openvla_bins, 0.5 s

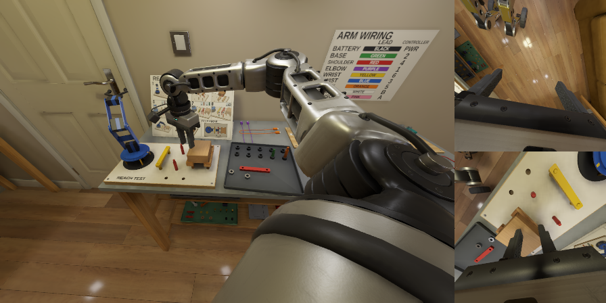R -147 -33 558, 0 76 65, -82 -37 43, 33. L -364 213 -82, 0 77 64, -67 48 -57, 110. Base. Head -48 40. Camera 455, 0 -77 -64

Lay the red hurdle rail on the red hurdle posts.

206 134 125 129 185 176 76 128 128 128 128 128 128 255 128 128 128 128 128
